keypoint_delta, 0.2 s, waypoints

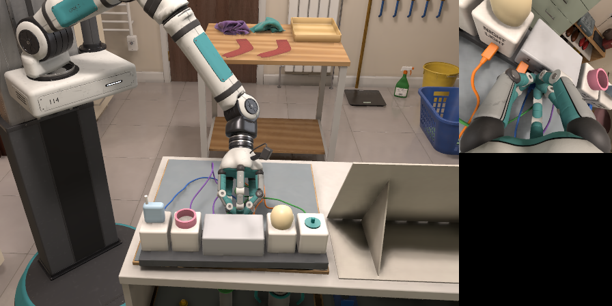R 21 643 778, -3 65 -76, -94 24 24, 9, tips 0 -11 144, 8 -3 143, 4 8 143, -6 16 145, -13 -11 145. Base. Camera 1560, 0 53 85, 100 0 0

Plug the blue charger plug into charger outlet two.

R501500497491502502508498498t500505498i492502495m497492495r503487494l510510494 B500500500
